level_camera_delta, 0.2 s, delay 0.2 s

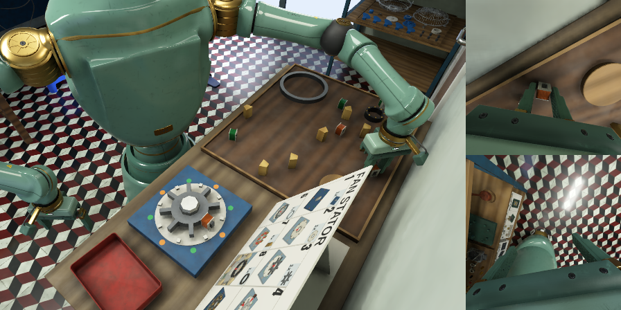R -468 827 445, 0 100 0, -100 0 2, 110. L 379 641 514, 0 100 0, -98 0 -20, 30. Base. Camera 1491, 1 75 66, 100 -1 0

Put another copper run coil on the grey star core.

L500500500500500500488 B500500500
